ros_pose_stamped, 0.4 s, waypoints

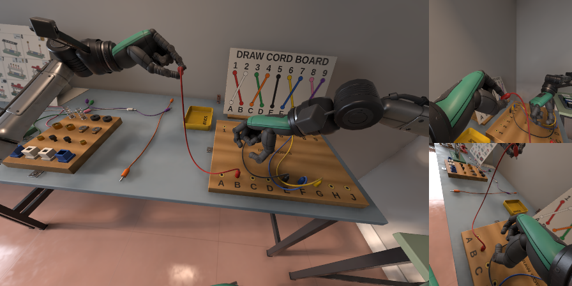R 444 -158 892, -4 26 -96, 89 45 8, 14, tips 17 26 106, 17 67 108, 6 43 73, -10 42 64, -22 40 57. L 584 -10 1052, -36 -81 -47, -46 59 -66, 2, tips 15 -34 124, 16 -56 126, 7 -45 63, -10 -43 56, -22 -42 51. Base. Camera 216 -19 1162, 70 -18 -69, -19 -98 6
right_pose: {position: {x: 0.4444, y: -0.1582, z: 0.8924}, orientation: {x: -0.513, y: -0.848, z: -0.101, w: 0.086}}
right_gripper: {position: 0.0139}
right_thumb: {thumb_x: 0.0174, thumb_y: 0.0264, thumb_z: 0.1063}
right_index: {index_x: 0.0172, index_y: 0.0673, index_z: 0.1080}
right_middle: {middle_x: 0.0060, middle_y: 0.0432, middle_z: 0.0733}
right_ring: {ring_x: -0.0103, ring_y: 0.0415, ring_z: 0.0639}
right_little: {little_x: -0.0221, little_y: 0.0399, little_z: 0.0574}
left_pose: {position: {x: 0.5844, y: -0.0098, z: 1.0518}, orientation: {x: 0.129, y: -0.847, z: 0.433, w: 0.280}}
left_gripper: {position: 0.0019}
left_thumb: {thumb_x: 0.0155, thumb_y: -0.0340, thumb_z: 0.1244}
left_index: {index_x: 0.0159, index_y: -0.0564, index_z: 0.1259}
left_middle: {middle_x: 0.0068, middle_y: -0.0454, middle_z: 0.0625}
left_ring: {ring_x: -0.0104, ring_y: -0.0427, ring_z: 0.0557}
left_little: {little_x: -0.0221, little_y: -0.0419, little_z: 0.0506}
base: {forward: 0.0000, left: 0.0000, turn_left: 0.000}

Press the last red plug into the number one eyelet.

right_pose: {position: {x: 0.4702, y: -0.1095, z: 0.9735}, orientation: {x: -0.403, y: -0.907, z: -0.110, w: -0.060}}
right_thumb: {thumb_x: 0.0174, thumb_y: 0.0266, thumb_z: 0.1062}
right_index: {index_x: 0.0178, index_y: 0.0671, index_z: 0.1079}
right_middle: {middle_x: 0.0058, middle_y: 0.0431, middle_z: 0.0734}
right_ring: {ring_x: -0.0103, ring_y: 0.0409, ring_z: 0.0647}
right_little: {little_x: -0.0218, little_y: 0.0399, little_z: 0.0578}
left_pose: {position: {x: 0.5846, y: -0.0091, z: 1.0514}, orientation: {x: 0.129, y: -0.847, z: 0.434, w: 0.280}}
left_gripper: {position: 0.0000}
left_thumb: {thumb_x: 0.0155, thumb_y: -0.0460, thumb_z: 0.1204}
left_index: {index_x: 0.0181, index_y: -0.0446, index_z: 0.1217}
left_middle: {middle_x: 0.0068, middle_y: -0.0445, middle_z: 0.0632}
left_ring: {ring_x: -0.0107, ring_y: -0.0429, ring_z: 0.0555}
left_little: {little_x: -0.0216, little_y: -0.0419, little_z: 0.0505}
base: {forward: 0.0000, left: -0.0001, turn_left: 0.000}
